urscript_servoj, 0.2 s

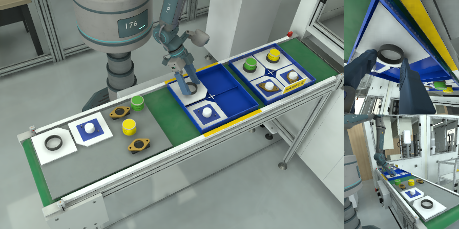R joints -2 62 131 -20 -46 -1, 484 80 43, 49 27 -83, -38 92 7, 58. Torso joints 292. Camera 1166 -608 1030, -48 40 -78, 60 80 4
servoj([-0.0373, 1.0817, 2.2897, -0.3567, -0.8064, -0.0127])
rq_move(92)
set_torso([0.292])

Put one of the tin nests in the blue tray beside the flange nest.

servoj([-0.0372, 1.1078, 2.2787, -0.3501, -0.8212, -0.0210])
rq_move(133)
